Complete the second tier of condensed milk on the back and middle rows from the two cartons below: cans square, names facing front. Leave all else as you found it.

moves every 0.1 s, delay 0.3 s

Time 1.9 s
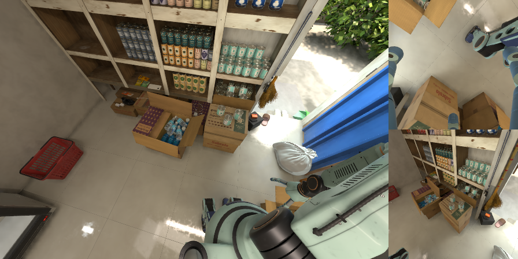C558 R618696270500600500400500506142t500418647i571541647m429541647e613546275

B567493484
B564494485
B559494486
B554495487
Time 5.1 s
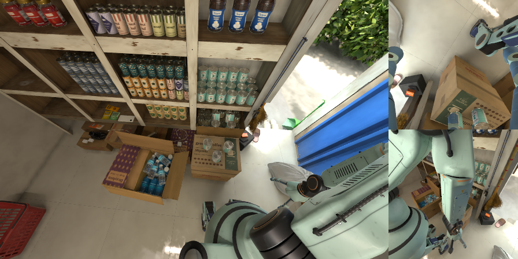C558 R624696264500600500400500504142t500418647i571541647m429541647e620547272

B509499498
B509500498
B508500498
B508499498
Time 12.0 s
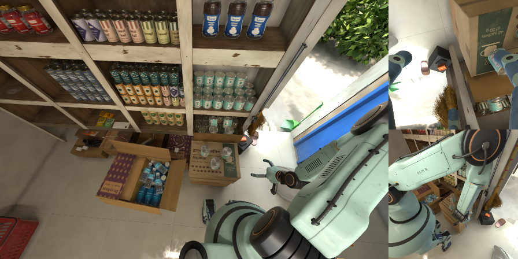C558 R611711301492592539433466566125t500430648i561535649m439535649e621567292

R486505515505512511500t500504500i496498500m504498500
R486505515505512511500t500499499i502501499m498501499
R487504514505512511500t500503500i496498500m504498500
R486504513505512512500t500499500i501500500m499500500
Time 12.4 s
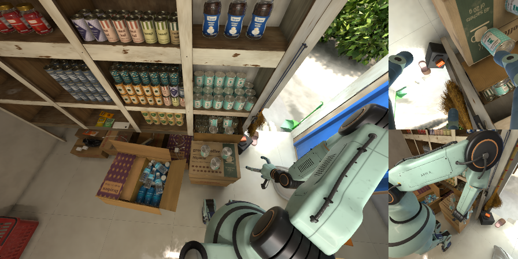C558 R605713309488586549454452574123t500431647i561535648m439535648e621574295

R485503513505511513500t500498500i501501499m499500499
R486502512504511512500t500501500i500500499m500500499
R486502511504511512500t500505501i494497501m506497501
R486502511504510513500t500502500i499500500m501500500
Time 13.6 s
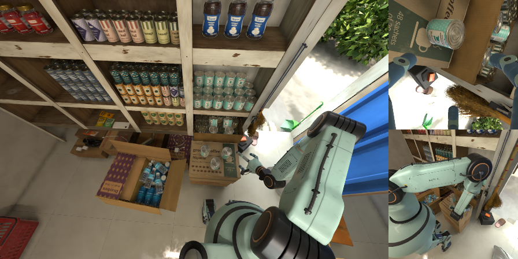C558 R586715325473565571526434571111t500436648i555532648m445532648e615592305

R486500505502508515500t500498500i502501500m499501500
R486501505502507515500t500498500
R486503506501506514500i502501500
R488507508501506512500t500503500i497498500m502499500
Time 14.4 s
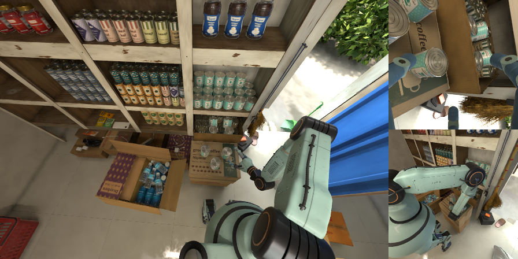C558 R574716331466549580567452558111t500436647i555532647m445532647e609605310

R497512506500500500500m498501500
R498507503
hold
R500500500
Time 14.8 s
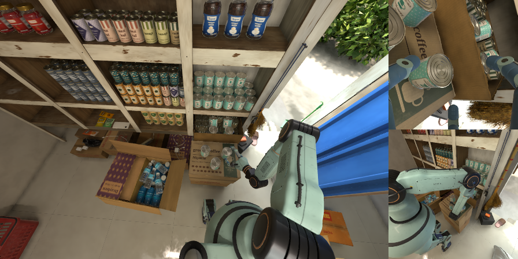C558 R571724335465547581571456555102t500441647i551530647m448530647e603613312

hold
hold
R500501501
R499502502t500501500i499500500m501500500
R498504504
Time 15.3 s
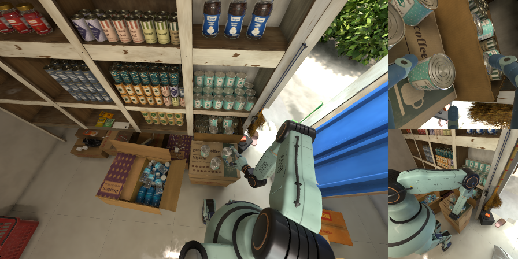C558 R570725336466547581571456555108t500438647i554531647m446531647e602614312

R497506506t500502500i501500500m499500500
R497508508t500505500i496497500m504497500
R496509510t500501500i499499500m501499500
R495510511t500503500i496497500m505497500
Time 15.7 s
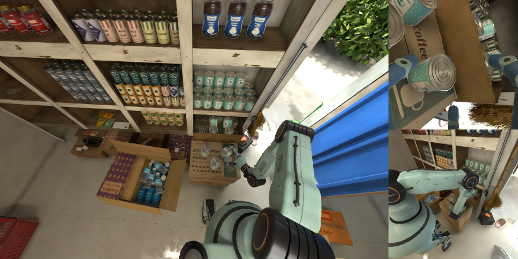C558 R570727338465547581570456555107t500439647i553531647m447531647e601615313

R495511510t500498500i501500500m500500499
R496511510t500502500i496498500m505497500
R496510510t500499500i500500499m499500500
R497508508m498501500
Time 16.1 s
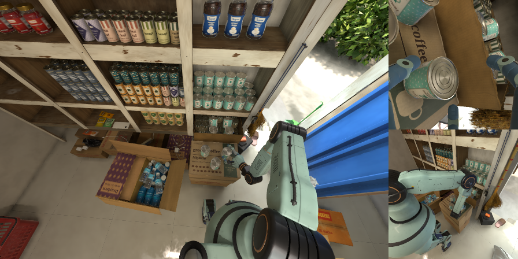C558 R568731342465547581570456555100t500442647i551529647m450529647e597618314

R497507506i502501500
R498504504
R499502503
R499501502
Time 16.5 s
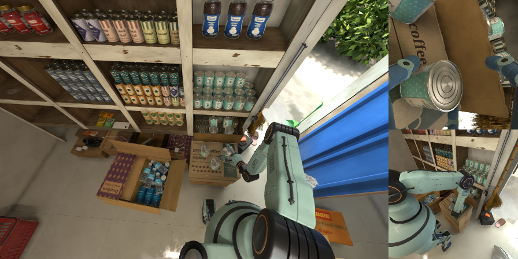C558 R566735346465547581571456555101t500441647i550529646m450529647e593621315

hold
hold
Rt500507500i495497500m506497500
Rt500513500i490494500m511494500
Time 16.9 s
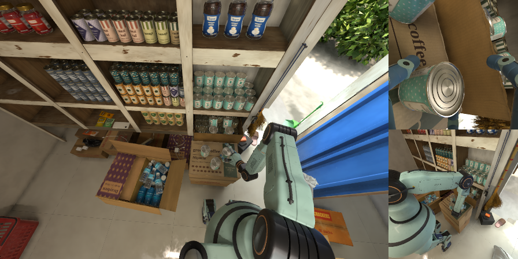C558 R566736347466547581571456555102t500441647i552529647m449529646e592622316

Ri490494500m511494500
Ri496498500m501500500
Rt500491500i496498500m499501500
Rt500502499i488493498m513492498
Rt500514497i476486493m527484494
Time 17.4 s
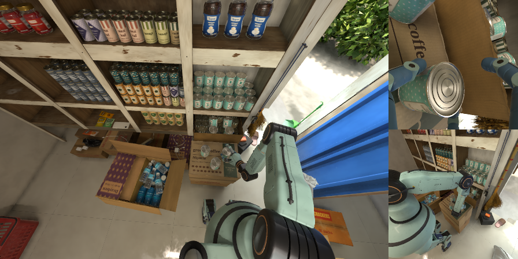C558 R566736347466547581571456555084t500451647i543525647m455526647e592622316

Rt500526495i469482489m536479489
Rt500520497i482490494m526483493
Rt500521496i494497499m519480494
Rt500516498i507504505m507480497
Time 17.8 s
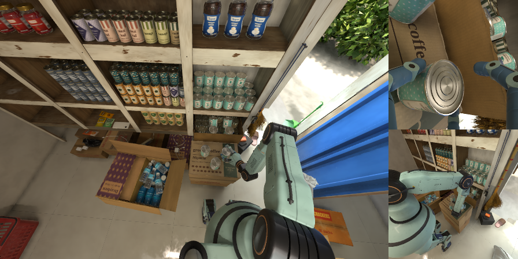C558 R566736347466547581571456555072t500449647i531517645m461524646e592622316

Rt500512499i511506506m502482499
Rt500509500i512507505m501485499
Rt500508500i510506503m503488499
Rt500506500i508505502m505492499
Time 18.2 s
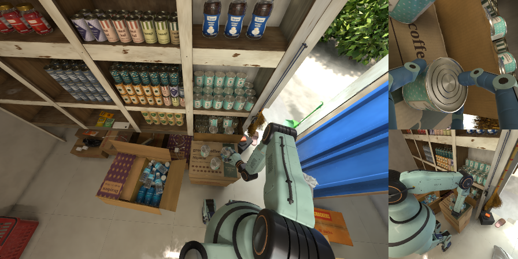C558 R566736347466547581571456555057t500450646i515509640m468527646e592622316

Rt500505500i506504501m506494499
R500498499t500504500i505503501m506494499
R500496499m505495499
R500494500t500506499i500500499m508494498
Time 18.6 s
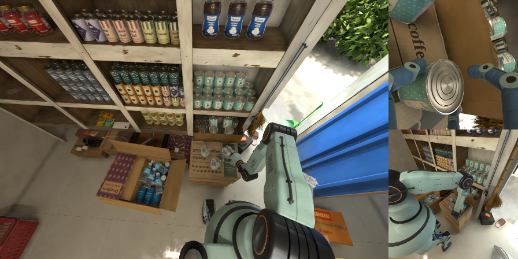C558 R566736347466547581571456555070t500450647i528516646m459524647e592622316

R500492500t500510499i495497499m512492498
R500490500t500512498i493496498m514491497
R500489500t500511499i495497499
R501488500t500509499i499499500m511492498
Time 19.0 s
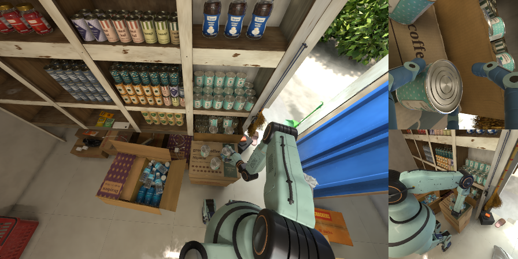C558 R566735347466547581571456555074t500449647i532519646m459523647e592621316

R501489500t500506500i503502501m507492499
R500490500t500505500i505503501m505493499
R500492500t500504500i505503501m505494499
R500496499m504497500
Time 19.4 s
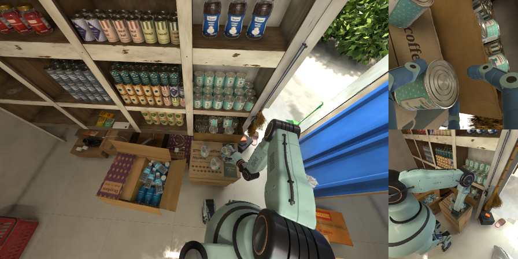C558 R566730347466547581570456555068t500451647i526515645m461524647e592617317

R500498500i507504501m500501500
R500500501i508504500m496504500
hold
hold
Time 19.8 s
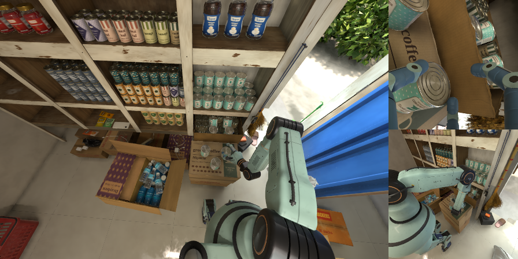C558 R566727347466547581570456555066t500454647i531518646m464519646e593614317

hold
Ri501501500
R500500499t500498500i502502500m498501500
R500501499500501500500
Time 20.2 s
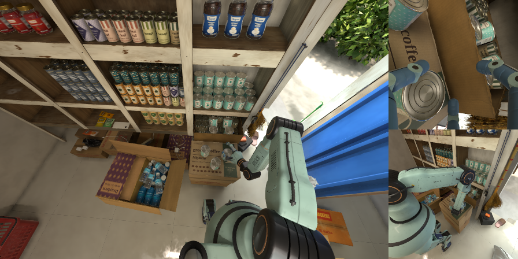C558 R566727347466547581571456555075t500454647i539522646m461523646e593614317

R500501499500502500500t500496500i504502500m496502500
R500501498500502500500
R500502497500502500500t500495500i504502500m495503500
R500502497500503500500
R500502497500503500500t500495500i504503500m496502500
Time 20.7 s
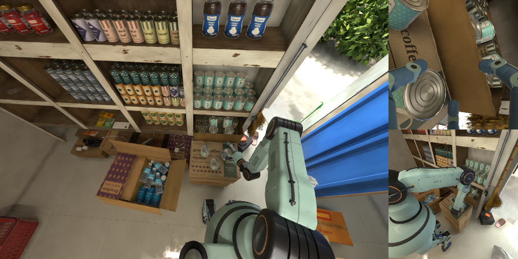C558 R566727347467547582571456554081t500451647i542524646m458524646e592614317

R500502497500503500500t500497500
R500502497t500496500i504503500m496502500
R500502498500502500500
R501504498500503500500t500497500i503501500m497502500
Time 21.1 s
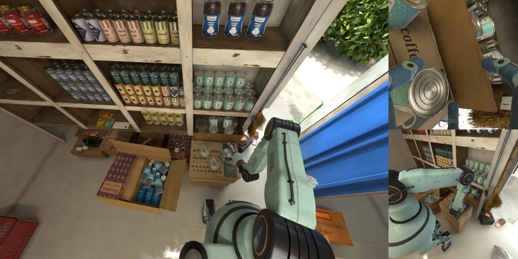C558 R566728345470547583574456551091t500446647i546527646m454527646e591616318

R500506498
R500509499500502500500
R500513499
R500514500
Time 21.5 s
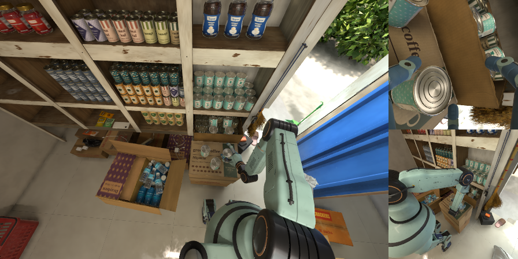C558 R566730344473547584575456549099t500442647i549529646m450529646e590617318

R500514500
R500511500
R500508499
R500505500
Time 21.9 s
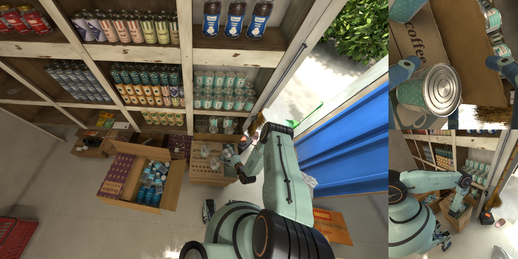C558 R566735344474547585576456548100t500442647i550529646m450529646e589622317

hold
hold
Rt500507500i495497500m505497500
hold
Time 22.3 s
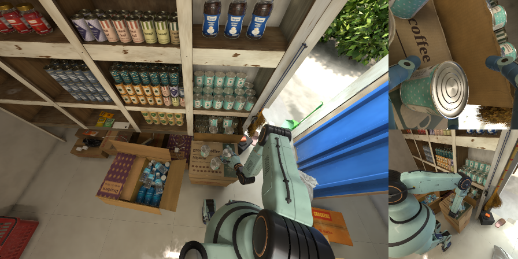C558 R566738344474547585576456548100t500442647i550529646m450529646e589626316

Rt500505500i495497500m505497500
Ri495497500m505497500
Ri495497500m501500500
Rt500502500i495497500
Rt500504500i496498500
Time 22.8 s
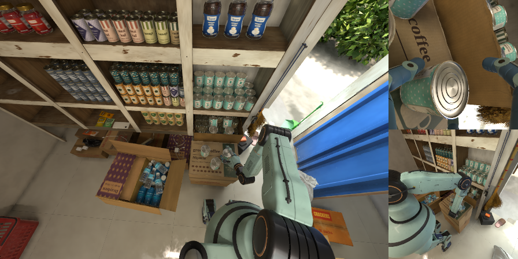C558 R566738344474547584576456548089t500448647i545526646m454527646e589626316

Rt500505500i496498500
Rt500505500i496498500
Rt500501500i496498500
Rt500499500i496498500
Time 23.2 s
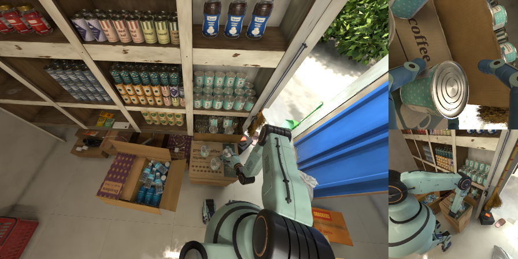C558 R566738344474547584576456548083t500450647i540523646m454527646e589626316

Ri496498500
Ri496498500
Ri496498500
Ri496497500
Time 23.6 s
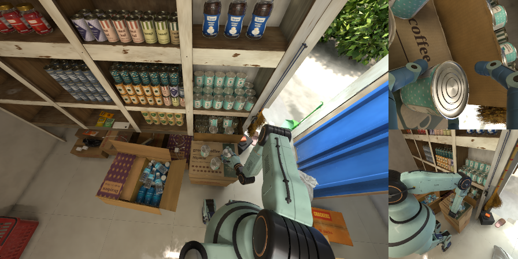C558 R566738344474547584576456548079t500452647i536521646m454527646e589626316

Ri496497500
Ri496498500
Ri496498500
Ri496498500
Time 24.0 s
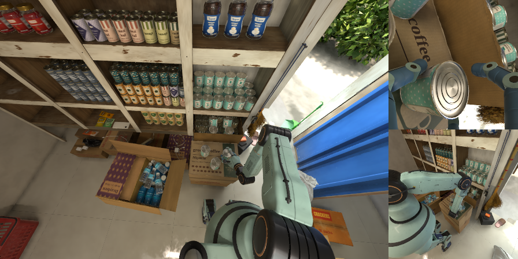C558 R566738344474547584576456548076t500451647i531518646m454527646e589626316

Ri496498500
Ri496498500
Ri496498500
Ri496498500
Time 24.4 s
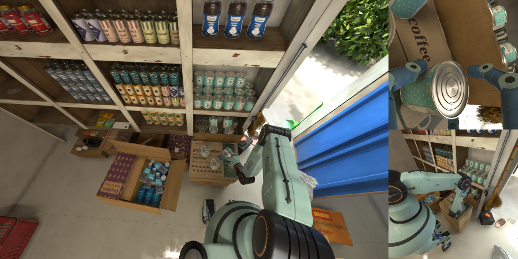C558 R566738344474547584576456548072t500451647i526515646m454527646e589626316

Ri496498500
Ri496497500
Ri496497500
Ri496497500
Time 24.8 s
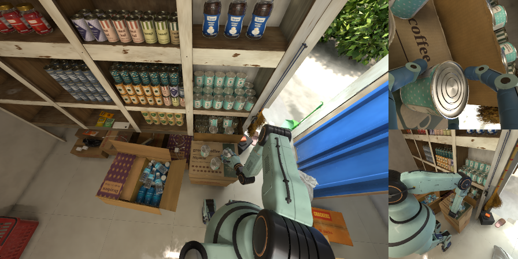C558 R566738344474547584576456548069t500451647i522513646m454527646e589626316

Ri496498500
Ri496498500
Ri496498500
Ri496498500
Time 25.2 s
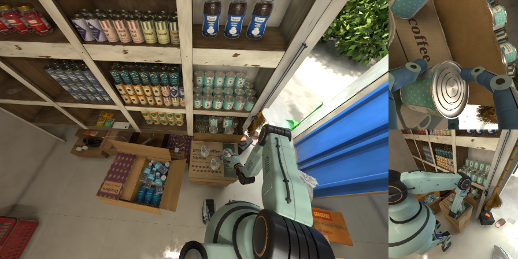C558 R566738344474547584576456548065t500451647i517510646m454527646e589626316

Ri496497500
Rt500505499i495497497m506496500
Rt500516497i483490489m520488497
Rt500526494i474485480m532481492
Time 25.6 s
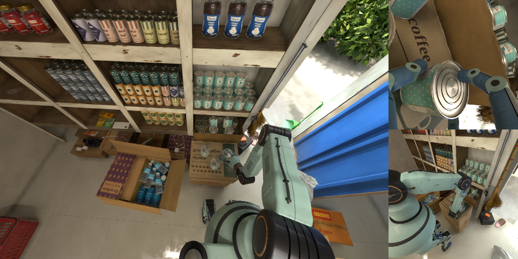C558 R566738344474547584576456548062t500451647i513507647m454527646e589626316

Rt500528493i472484477m535479489
Ri473484478
Rt500526493m533479489
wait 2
R500500500
R500499500
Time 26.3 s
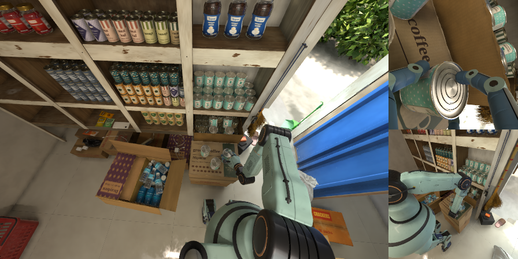C558 R566738344474546585576456548055t500455646i510506645m457526646e589626316

R500497500
R500496500
R500493500i475485480
R500492500
R501491500i477487482m534479489
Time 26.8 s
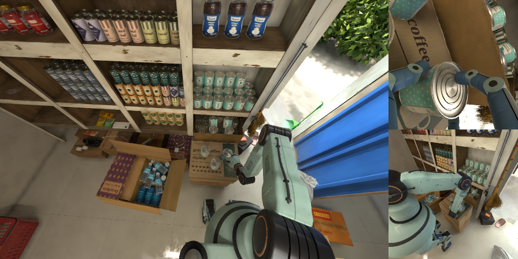C558 R566737344474547585576456548054t500455646i509505645m457526646e589625316

R501491499
R500492500
R500494500
R500496500
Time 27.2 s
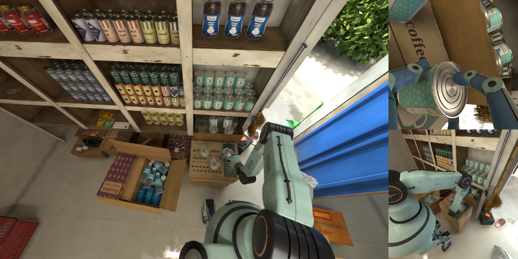C558 R566734344474547584576456548054t500455646i508505644m457526646e589623317

R500497500
Ri478488483m533478489
hold
hold
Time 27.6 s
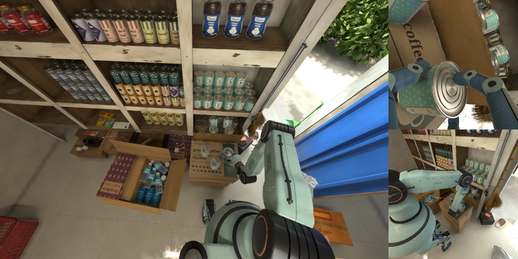C558 R567732344474547584576456548054t500455646i508505644m457526646e589620317

hold
hold
hold
hold
Ri479488485
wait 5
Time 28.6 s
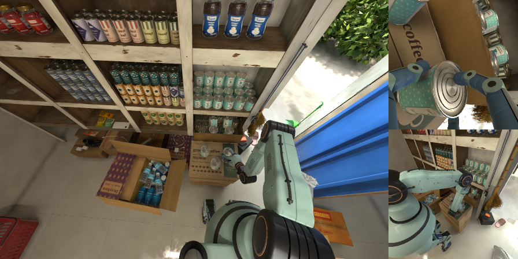C558 R566732344474547584576456548054t500455646i508505645m457526646e589620317

Ri479489485m533477489
hold
hold
hold
hold
hold
hold
Ri480489486m533477488
hold
hold
hold
hold
hold
Ri481490487m532476488
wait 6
R500497499
R500493499t500527492i482490488
R500488500
R500483500
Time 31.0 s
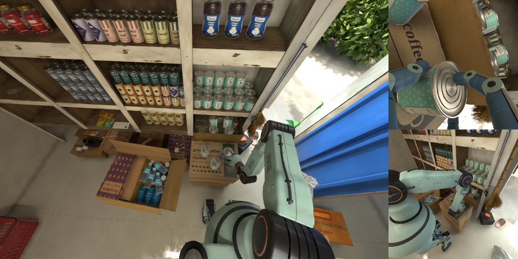C558 R566732344474547584576456548054t500455646i508505645m457525646e589620317

R500478501
R501472502500501500500
R501468504501503500500i483491489
R501464506501504500500
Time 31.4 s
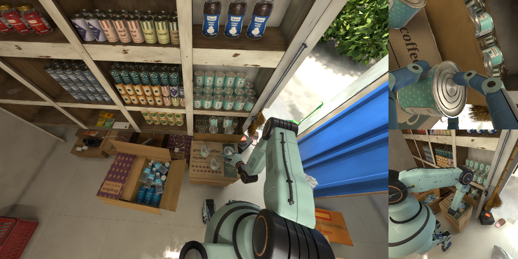C558 R566726344474547584576456548054t500455646i508505645m457525646e590616318

R500462508502505500500
R501462510502507500500
R501463512502508499500
R500462514503509499500
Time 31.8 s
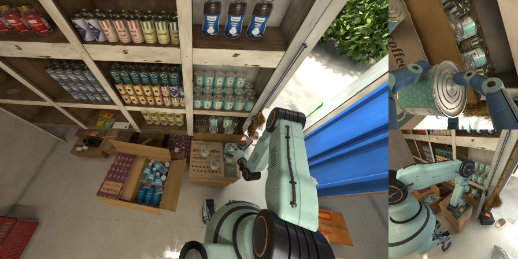C558 R567712346478546586578455544054t500455646i508505645m457525646e588603320

R501462516503510500500
R501462517503510500500i484491490m533476487
R501462516503510499500
R501463515503510499500
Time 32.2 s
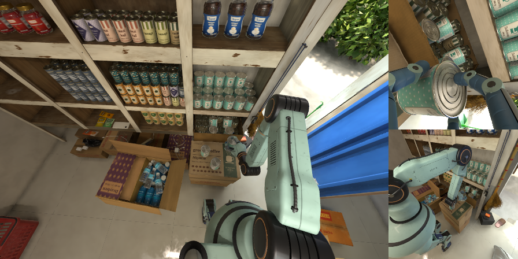C558 R568696352490544589582453532054t500455646i508505645m457525646e580588322

R501463516503510500500
R501462517503511500500
R502463517502510499500
R502465519502509499500
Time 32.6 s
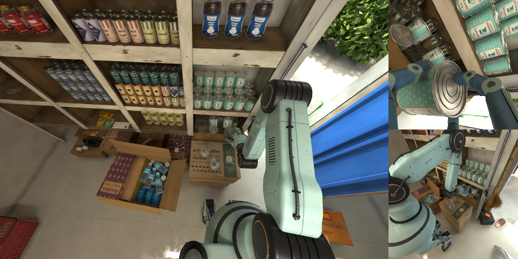C558 R569680359503540592586452518054t500455646i508505645m457525646e570572321

R503466522502509500500i485491490
R503468524501509500500
R504469525501509500500
R504471527501508500500
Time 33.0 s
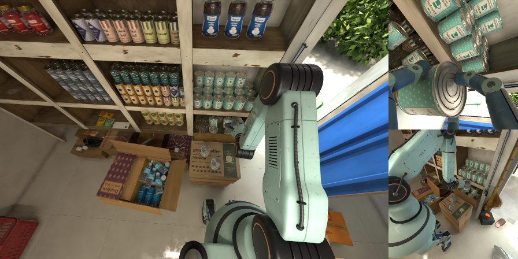C558 R570665367516537591587451504054t500455646i508505645m457525646e561556316

R504474527500507500500
R506475528500507500500
R506477529500506500500
R506481528500505500500
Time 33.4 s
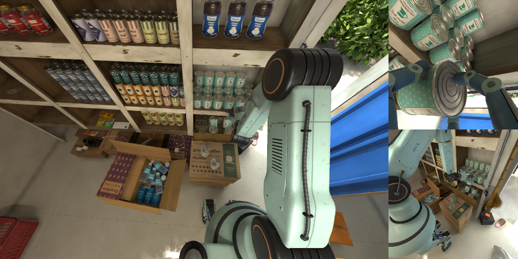C558 R572652378528536589587451493054t500455646i508505645m457525646e556545309

R508485526500504500500
R509489525
R510493526500502500500
R511497525
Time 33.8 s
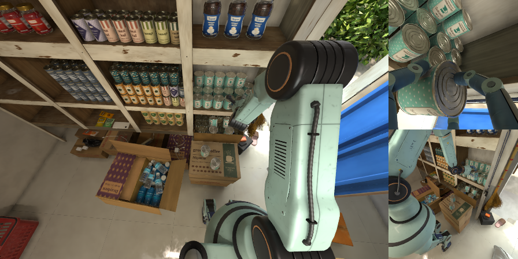C558 R575643390535536586586451485054t500455646i508505645m457525646e554540305

R511499523
R511500524i486492491m533475486
R511501524
R510501524
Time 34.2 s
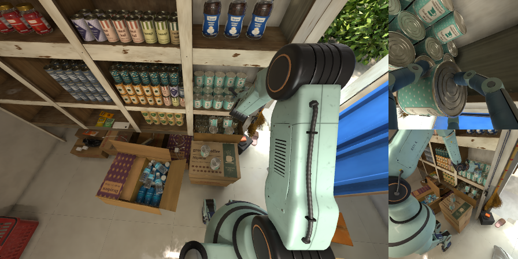C558 R580641402538536585586451483054t500455646i508505645m457525646e556541306

R510501523m532476487
R511501522
R510501520
R508500517
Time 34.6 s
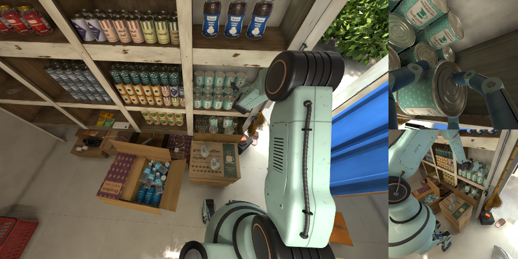C558 R584642412538536585586451483054t500455646i508505645m457525646e559546310

R506500513t499528492m533475486
R504500511
R503499507m532476487
R502500504
